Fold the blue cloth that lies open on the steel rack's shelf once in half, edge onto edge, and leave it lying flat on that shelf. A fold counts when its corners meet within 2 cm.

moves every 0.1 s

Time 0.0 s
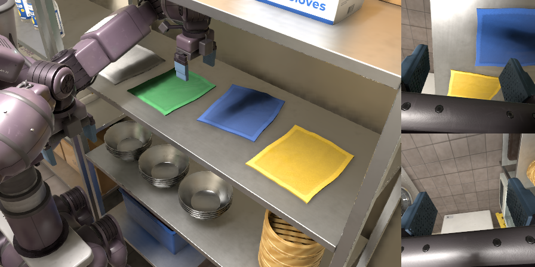C540 R427646412501600499570500572094e391622337 L499639484500600501570499572094e472620561

L500500500500500500484
L505508499500499500500
L513520497500497500463e503504499
L520532495500495500500e506507497
L524538493499494500460e507508496
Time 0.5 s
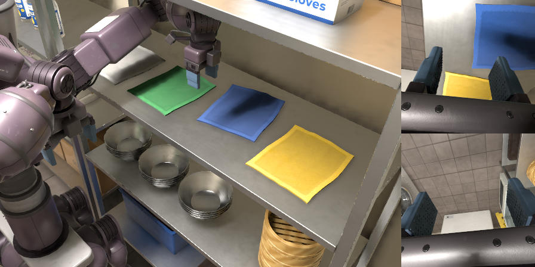C540 R427646412501600499570500572094e391622337 L505649483500600501566499575056e473622560

L524541493499494500473e507505494
L525541493500494500475e507501493
L525541493500493500500e508498490
L525542493499493500500
L523538494499494500500
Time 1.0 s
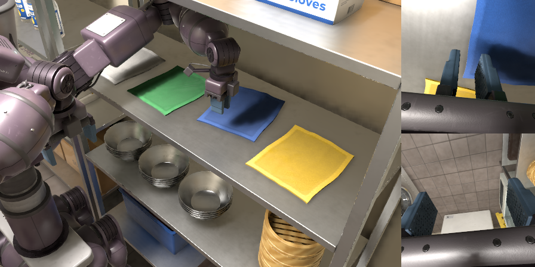C540 R427646412501600499570500572094e391622337 L518671479499600500557500582023e477622556

L518529495500496499500
L511518497500497499500
hold
hold
hold
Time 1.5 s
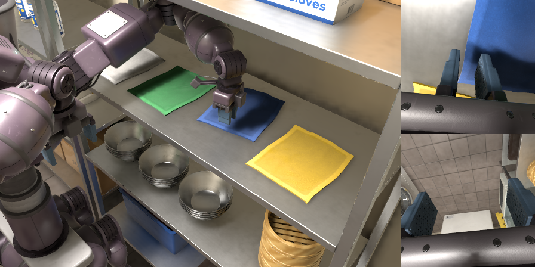C540 R427646412501600499570500572094e391622337 L522677478500600500554500584023e479621552

hold
L500502500
L501512500
L501522500
L501525500
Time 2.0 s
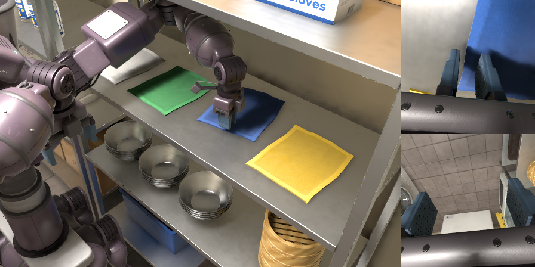C540 R427646412501600499570500572094e391622337 L522682478500600500554500584023e480621552

L501522500
L500517500
L500513500
L499510501
hold
